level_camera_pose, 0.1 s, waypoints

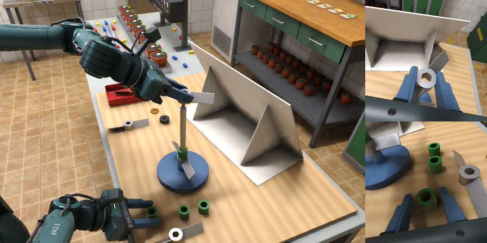R -76 624 405, 79 50 35, 40 0 -91, 44. L 5 367 552, 77 57 29, 36 0 -93, 29. Camera 656, 0 63 77, 100 0 0
R481656351579550535540500409044 L501592388577557529536500407029

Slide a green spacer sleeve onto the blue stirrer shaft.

R481656351579550535540500409033 L501592388577557528535500406000
